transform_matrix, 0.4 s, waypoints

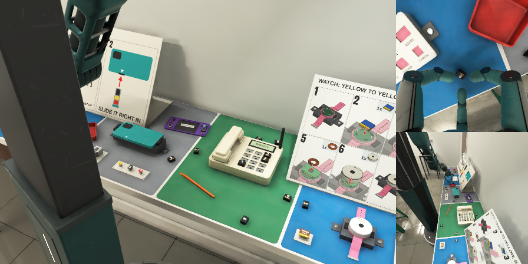R 34 451 22, 0 0 -100, -68 -74 0, 33, tips 0 -25 137, 21 12 137, -21 12 136. Base. Camera -268 -554 734, 55 57 -61, 72 -69 0
matrix: 0.736 -0.677 -0.002 0.034 -0.677 -0.736 -0.003 0.451 0.001 0.003 -1.000 0.022; gripper: 0.033; thumb: 0.000 -0.025 0.137; index: 0.021 0.012 0.137; middle: -0.021 0.012 0.136
base: 0.000 0.000 0.000

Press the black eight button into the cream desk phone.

matrix: 0.756 -0.654 0.002 0.037 -0.654 -0.756 0.000 0.453 0.001 -0.002 -1.000 0.004; index: 0.022 0.012 0.137; middle: -0.022 0.012 0.136
